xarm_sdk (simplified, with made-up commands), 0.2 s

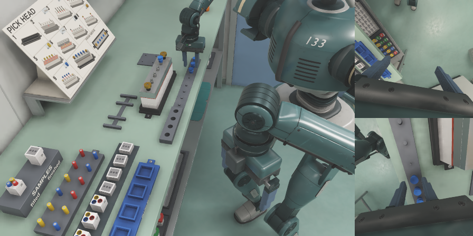R 170 -452 41, 0 0 -100, 71 -71 0, 37. L 466 229 265, 0 0 -100, 0 100 0, 110. Base. Camera 745 491 822, -33 -63 -70, -86 51 -6
right.set_servo_cartesian([170.4, -452.0, 41.1, -179.9, 0.0, 44.8])
right.set_gripper_position(288)
left.set_servo_cartesian([465.6, 229.4, 264.7, -180.0, 0.0, -179.9])
left.set_gripper_position(850)
base.move(0.0, 0.0, 0.0)

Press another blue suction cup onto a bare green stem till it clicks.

right.set_servo_cartesian([170.9, -453.3, 26.1, -179.9, 0.0, 44.8])
left.set_servo_cartesian([465.5, 229.4, 264.6, -180.0, 0.0, -179.9])
base.move(-0.1, -0.1, 0.0)
